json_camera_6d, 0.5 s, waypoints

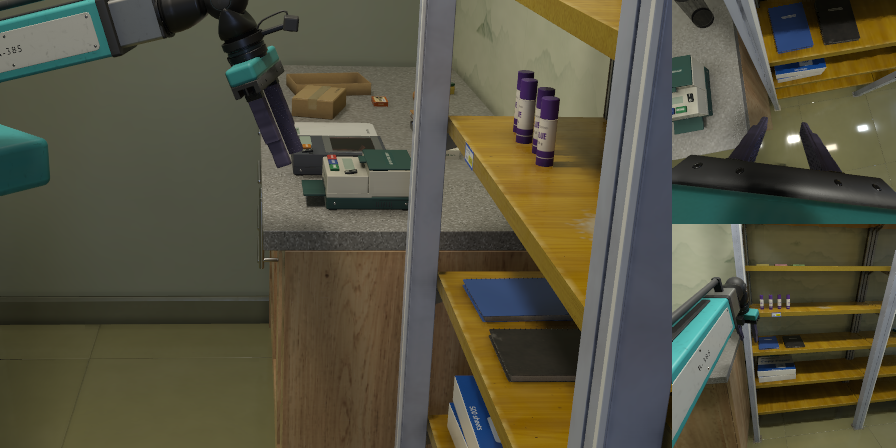R -79 -118 1715, 36 89 28, -24 38 -89, 60. Camera 1572, 3 -94 -34
{"arm": {"position": [-0.079, -0.118, 1.715], "rotation": [0.904, -0.251, -0.347, -0.238, 0.380, -0.894], "gripper": 0.060}}

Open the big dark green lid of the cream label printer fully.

{"arm": {"position": [-0.032, -0.180, 1.903], "rotation": [0.861, -0.462, -0.215, -0.033, 0.370, -0.928], "gripper": 0.060}}
